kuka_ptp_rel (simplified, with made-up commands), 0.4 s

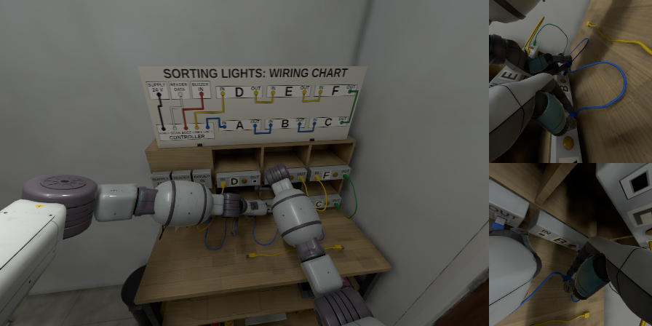R joints 52 5 -16 80 -16 -108 17, 771 -218 76, -40 -27 -87, 88 -38 -28, 4, tips 21 40 153, 24 71 155, 9 56 79. L joints 95 28 -110 89 28 -21 20, 803 -53 59, 58 3 -81, -21 97 -12, 3, tips 20 -41 153, 24 -73 155, 9 -56 79. Torso joints 539. Base. Head 0 29. Camera 157 0 694, 88 0 -48, 0 -100 0

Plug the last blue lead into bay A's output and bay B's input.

R: GRIP(0.4)
L: PTP_REL {A1 0.43, A2 -0.22, A3 -0.64, A4 -0.51, A5 1.02, A6 0.98, A7 -0.22}
L: GRIP(0.0)
